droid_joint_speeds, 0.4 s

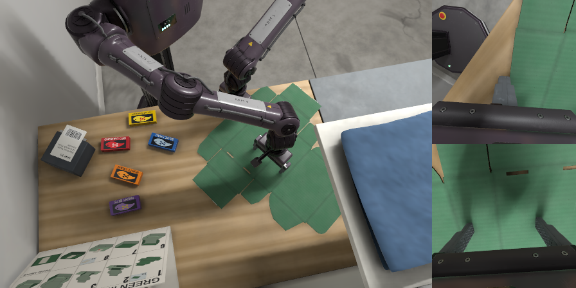R joints 92 -4 -122 48 -66 23 55, 595 -26 15, 0 0 -100, -100 0 0, 110. L joints 98 15 -118 110 -63 -1 94, 369 31 13, 1 0 -100, 100 1 1, 0. Torso joints 753. Base. Camera 679 -381 1054, -23 24 -94, 71 71 1

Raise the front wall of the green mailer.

[0.00, 0.01, 0.00, 0.01, 0.00, -0.01, 0.00, 0.00, 0.11, -0.04, 0.00, 0.31, -0.08, -0.48, 0.32, 1.00, 0.000, 0.000, 0.000, 0.000]
